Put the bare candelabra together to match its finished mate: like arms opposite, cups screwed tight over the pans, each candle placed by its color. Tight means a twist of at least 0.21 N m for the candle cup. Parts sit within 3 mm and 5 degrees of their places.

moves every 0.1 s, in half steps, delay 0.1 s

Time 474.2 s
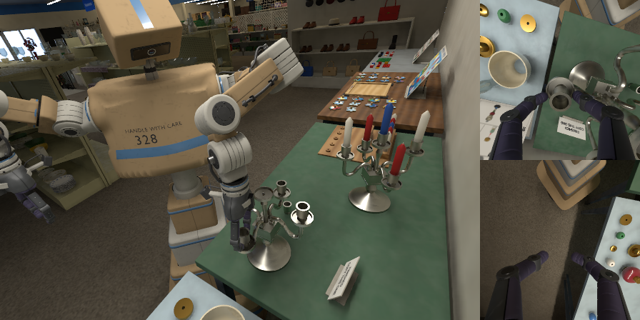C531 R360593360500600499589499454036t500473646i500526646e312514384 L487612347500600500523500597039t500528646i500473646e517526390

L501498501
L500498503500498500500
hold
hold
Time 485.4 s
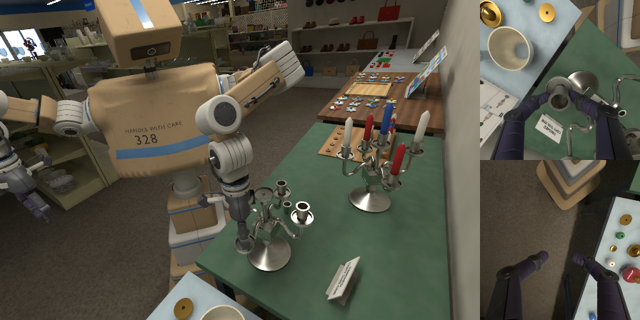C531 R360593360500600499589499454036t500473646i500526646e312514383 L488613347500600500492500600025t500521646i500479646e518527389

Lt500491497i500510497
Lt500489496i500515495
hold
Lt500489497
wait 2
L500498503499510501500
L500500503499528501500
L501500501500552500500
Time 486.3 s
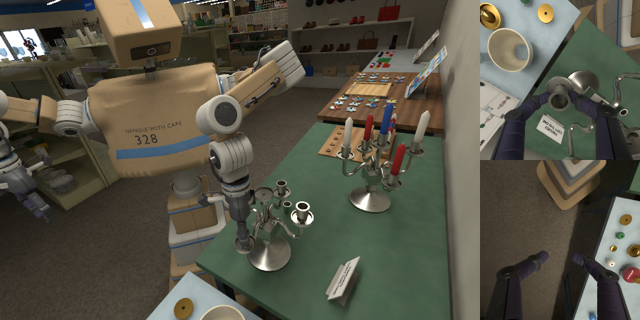C531 R360593360500600499589499454036t500473646i500526646e312514383 L488613347500600500497500600024t500520646i500479646e518527389

L501500501500576500500
L500500503500590500500
L500498503500596500500
L501498504500596500500
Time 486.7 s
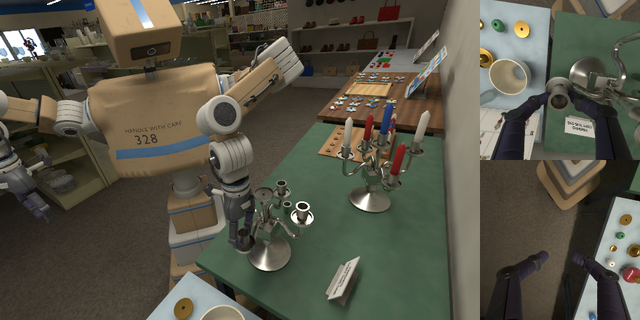C531 R360593360500600499589499454036t500473646i500526646e312514383 L488613347500600500550500587024t500520646i500479646e517525390

L503500503499596501500
L503500503499598501500
L501498504499596499500
L501498504499598499500
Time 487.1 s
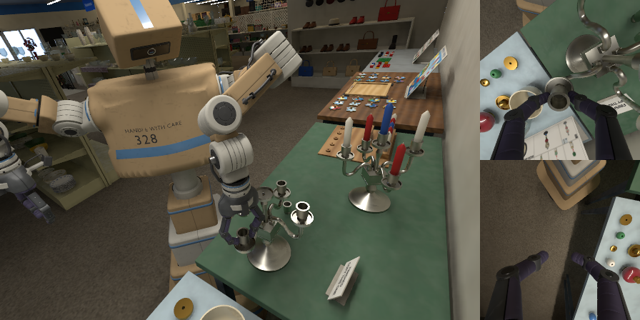C531 R360593360500600499589499454036t500473646i500526646e312514383 L488613347499600500594501534024t500519646i500478646e516523391

L501500504500596500500
L503500503500596500500
L504498504500596500500
L504498504500598500500
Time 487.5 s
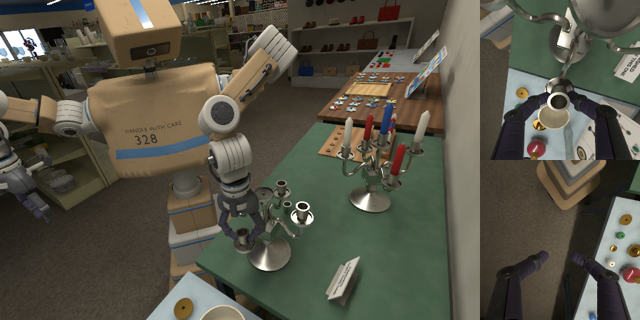C531 R360593360500600499589499454036t500473646i500526646e312514383 L488613346499600500591500458024t500519646i500478646e513519392

L504500504500596500500
L504500504500596500500
L504500504500598500500
L504498504499598499500
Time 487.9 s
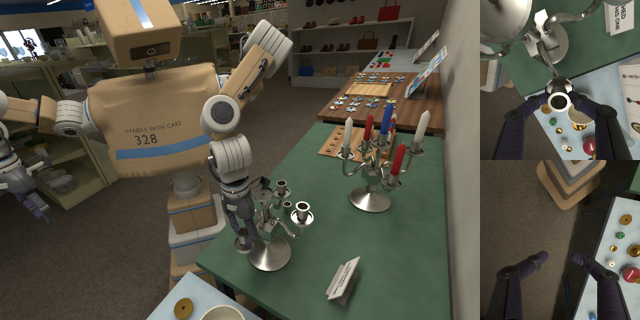C531 R360593360500600499589499454036t500473646i500526646e312513383 L488613346499600500552501414024t500519646i500478646e512517392

L503500506499596499500
L504500504500596500500
L504500504500596500500
L504498504499598501500
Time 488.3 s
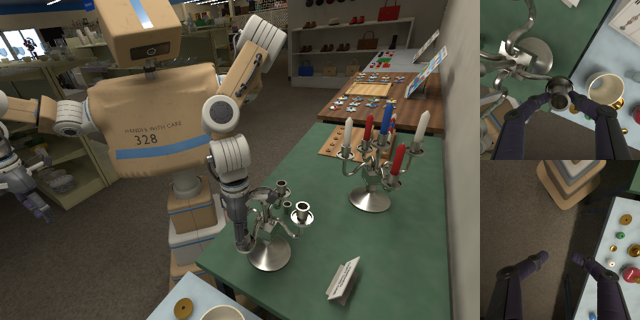C531 R360593360500600499589499454036t500473646i500526646e312513383 L488613346500600500484500401024t500520646i500479646e509514393

L504498504499596501500
L504500504500596500500
L503500503499598499500
L503498503500596500500
